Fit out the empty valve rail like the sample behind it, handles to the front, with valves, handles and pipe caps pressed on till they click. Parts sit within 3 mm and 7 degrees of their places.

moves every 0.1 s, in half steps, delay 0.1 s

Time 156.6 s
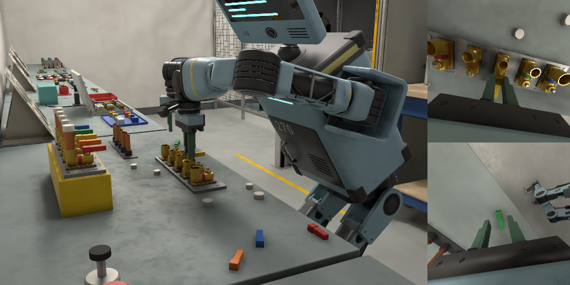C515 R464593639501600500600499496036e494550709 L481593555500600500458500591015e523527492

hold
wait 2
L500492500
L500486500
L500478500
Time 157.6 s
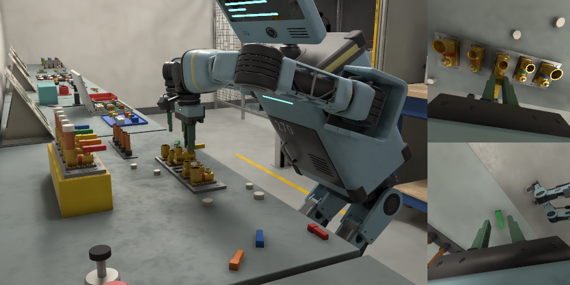C515 R464593639501600500600499497036e494550709 L480587555500600500458500591015e524525492

L500488500
L500498500
L500506500
L500514500
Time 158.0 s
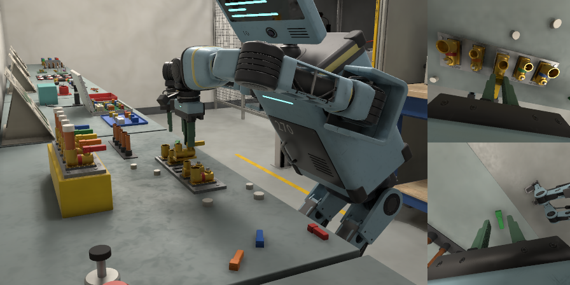C515 R464594639501600500600499497036e494550709 L480585555500600500458500591015e524524492

L500518500
L500520500
L500518500
L502512500
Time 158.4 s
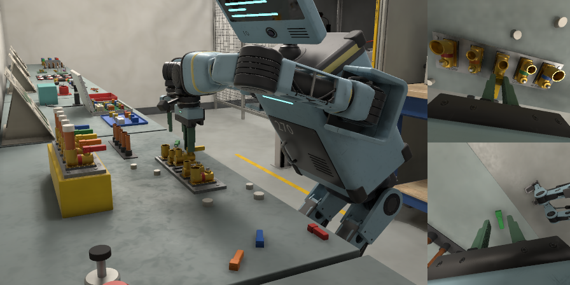C515 R464594639501600500600499497036e494550709 L480589555500600500458500591015e524525492

L502508500
L500504500
hold
hold
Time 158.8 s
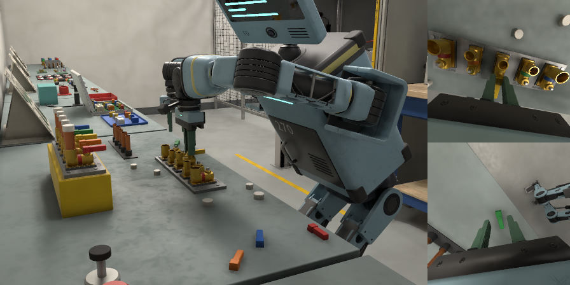C515 R464594639501600500600499497036e494550709 L481591555500600500458500591015e523527492

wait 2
L500500500
L500506500
L500512500
L500512500
L500514500
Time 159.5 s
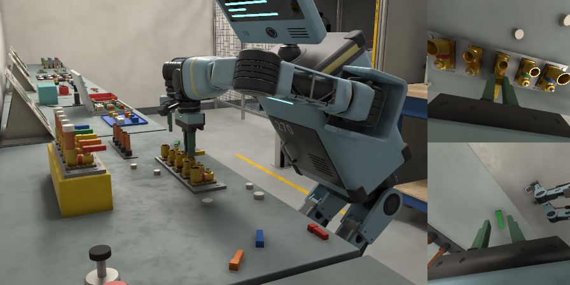C515 R464594639501600500600499497036e494550709 L481593555500600500458500591015e523527492

L500512500
L500512500
L500514500
L500516500
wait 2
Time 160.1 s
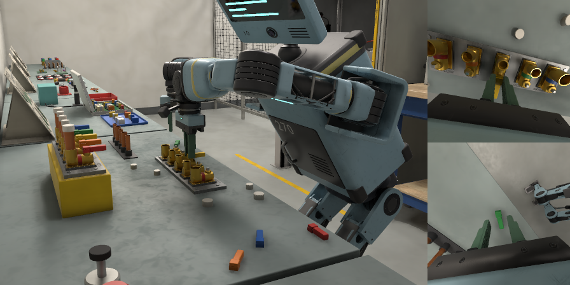C515 R464593639501600500600499497036e494550709 L481594555500600500458500591015e523528492

hold
hold
L500518500
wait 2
L498504500
L500506500
L500504500
L500502500500500500529
L500500500
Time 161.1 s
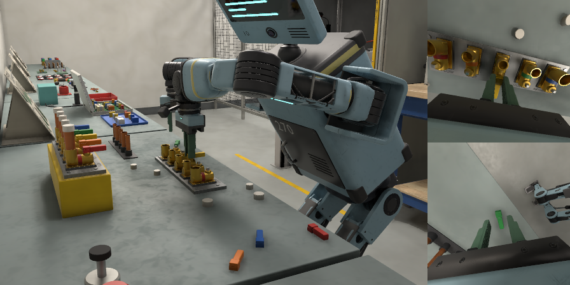C515 R464593639501600500600499497036e494550709 L481594555500600500458500591015e523528492

hold
hold
L499502498
L489510493
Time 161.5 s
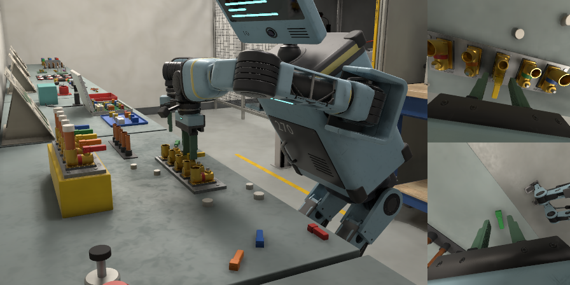C515 R464593639501600500600499497036e494550709 L480594555500600500458500591044e523528492

L480520491
L483530494
L493534496500502500500
L498522500
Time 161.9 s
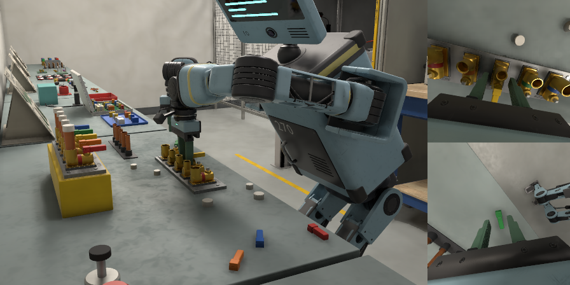C515 R464594639501600500600499497036e494550709 L477599554500600500459500591044e522531492

L500508500
hold
L500500500500500500460
L500500500500500500460
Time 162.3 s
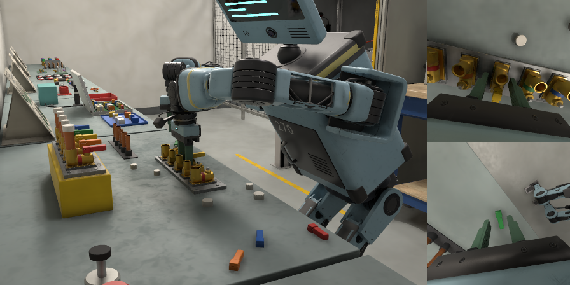C515 R464594639501600500600499497036e494550709 L477601554500600500459500591043e521532492

L500500500500500500464
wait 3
L500502498
L500508498
L500514498
L500516500
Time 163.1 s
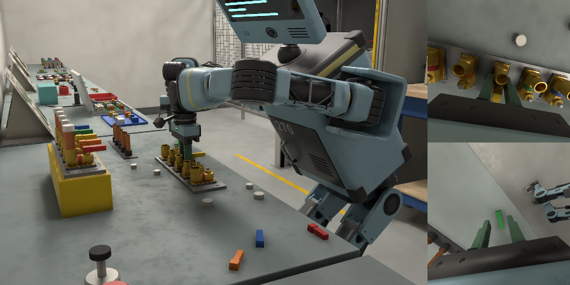C515 R464594640501600500600499496036e494550709 L477601554500600500459500591023e521532492

L500518500
hold
hold
hold
L500516498
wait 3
L500504500
L500508500
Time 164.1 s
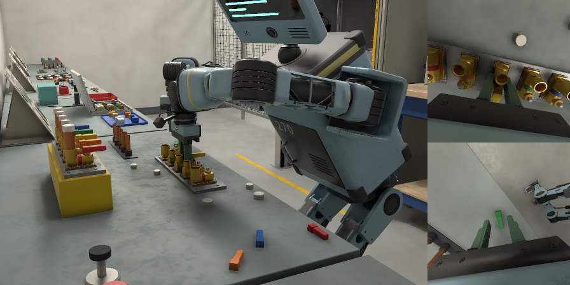C515 R464593640501600500600499496036e494550709 L477601554500600500459500591023e521533492

L500504498
L500500498
L500496498
L500494498
L500492498
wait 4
L500500500
hold
hold
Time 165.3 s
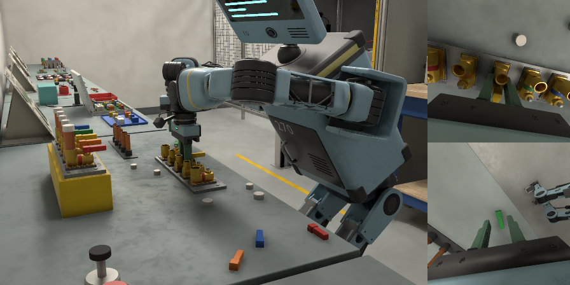C515 R464593639501600500600499497036e494550709 L477601554500600500459500591023e521533492

hold
L500500498500500500521
hold
hold
hold
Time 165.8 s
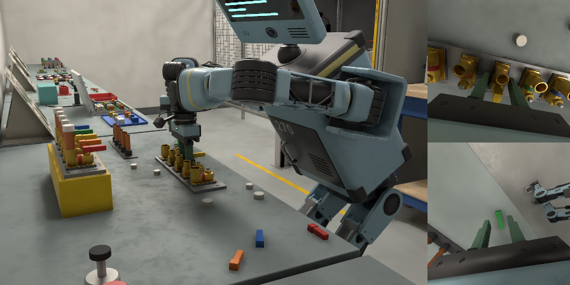C515 R464594639501600500600499497036e494550709 L477601554500600500459500591044e522533492

L500496502
L500486502
L500476500
L500466500
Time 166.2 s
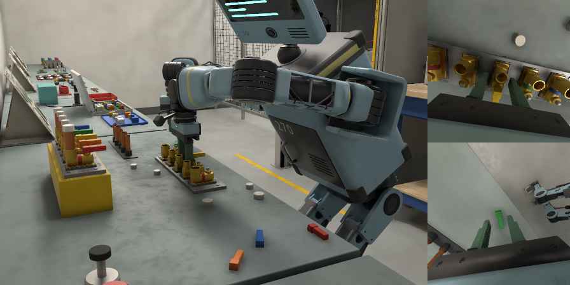C515 R464594639501600500600499497036e494550709 L477599554500600500459500591044e522532492

L501456496
L507444489
L518444476500504500503
L537462449499510498500
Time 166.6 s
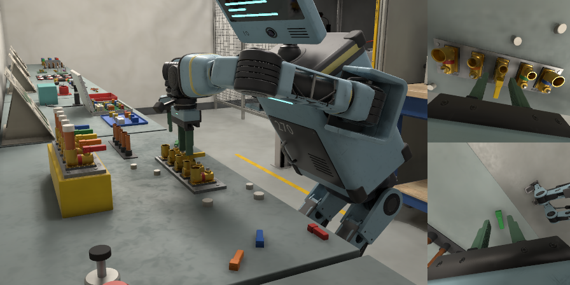C515 R464594639501600500600499497036e494550709 L478588552500600500459500591045e524527491

L553480428500516498495
L559494420500526500500
L561498418500534500500e565502421
L562500416500536498500
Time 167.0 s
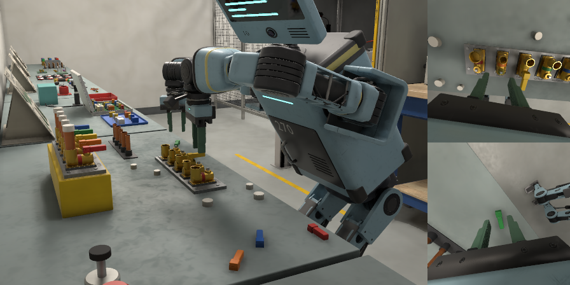C515 R464594639501600500600499497036e495550709 L490584537500600500474500597042e533525477

L562500416500536498500
L562500416500536500500
L562500416498536500503e585514438
L564500417498534500500
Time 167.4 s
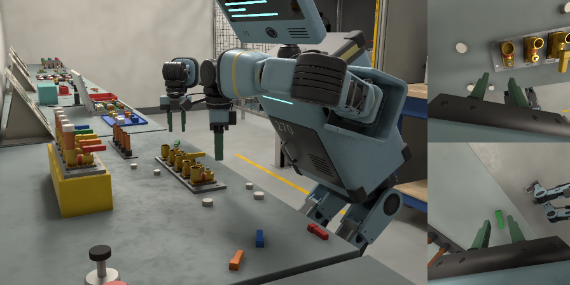C515 R464594639501600500600499497036e495550709 L503584519500600500501500600042e550528460

L563500419500534498495
L559500418500536498500
L559500418499536498500e597522464
L559500418498536500500
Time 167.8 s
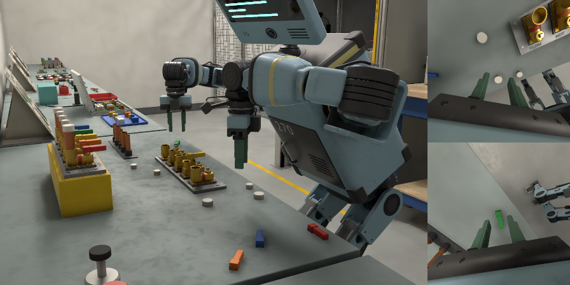C515 R464593639501600500600499496036e494550709 L517584500500600500528500596040e571533449

L561500418500536500500
L562500416500536498500
L562500416500536498500
L561500418500536500503
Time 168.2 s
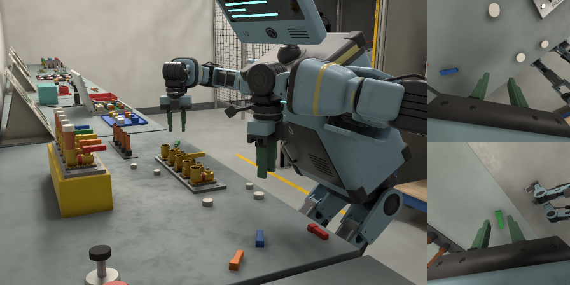C515 R464594639501600500600499497036e495550709 L530584482500600500553499585040e593540444

L561500420498536500500
L559500420498536500495
L553504425500536500494
L544514437500536500500
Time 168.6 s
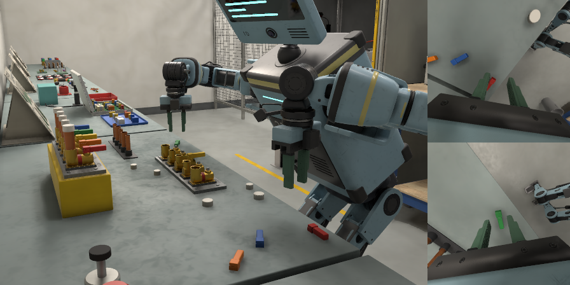C515 R464594639501600500600499497036e495550709 L543584465500600500574500568037e614547446

L532524454498536500500
L516534475498534500500
L506536491498530500500
L502528499500522500503
